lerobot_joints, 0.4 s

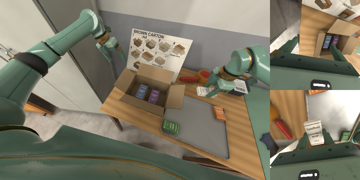R joints 74 52 -70 98 -141 113 93, 494 -292 165, 1 0 -100, -100 -6 -1, 49. L joints 73 44 -57 83 119 -106 -122, 562 238 216, 9 -36 -93, -18 -92 34, 110. Torso joints 339. Base. Camera 135 17 582, 54 14 -83, 25 -97 0
{"right_j1.pos": 74.1, "right_j2.pos": 52.0, "right_j3.pos": -70.5, "right_j4.pos": 98.4, "right_j5.pos": -141.2, "right_j6.pos": 113.4, "right_j7.pos": 92.7, "right_grip.pos": 45, "left_j1.pos": 72.6, "left_j2.pos": 43.9, "left_j3.pos": -56.6, "left_j4.pos": 83.4, "left_j5.pos": 119.0, "left_j6.pos": -106.0, "left_j7.pos": -122.2, "left_grip.pos": 100, "t1.pos": 338.6, "forward.pos": 0.0, "left.pos": 0.0, "turn_left.pos": 0.0}

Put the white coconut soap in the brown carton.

{"right_j1.pos": 81.0, "right_j2.pos": 43.3, "right_j3.pos": -76.2, "right_j4.pos": 102.9, "right_j5.pos": -140.0, "right_j6.pos": 116.9, "right_j7.pos": 77.9, "right_grip.pos": 32, "left_j1.pos": 72.6, "left_j2.pos": 43.9, "left_j3.pos": -56.6, "left_j4.pos": 83.4, "left_j5.pos": 119.0, "left_j6.pos": -106.0, "left_j7.pos": -122.2, "left_grip.pos": 100, "t1.pos": 338.5, "forward.pos": -0.2, "left.pos": 0.0, "turn_left.pos": 0.0}
